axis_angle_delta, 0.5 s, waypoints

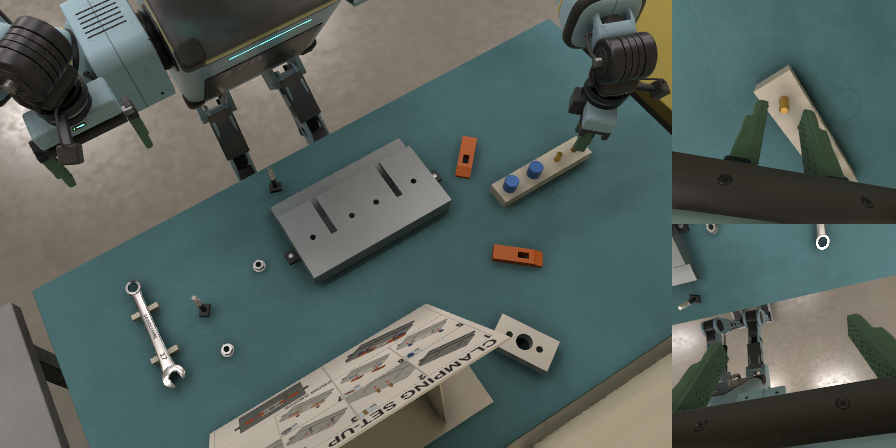R 343 -336 296, 0 0 -100, 0 -100 0, 110. L 597 405 68, 0 0 -100, 70 -71 0, 30. Base. Camera 928 -245 1002, -40 17 -90, 51 86 -6

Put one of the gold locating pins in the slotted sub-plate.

right position: 0.0 0.0 0.0
left position: 0.0 -0.1 -2.5; rotation: 0.15 -0.88 -0.46 0.1
base: 0.0 0.0 0.0
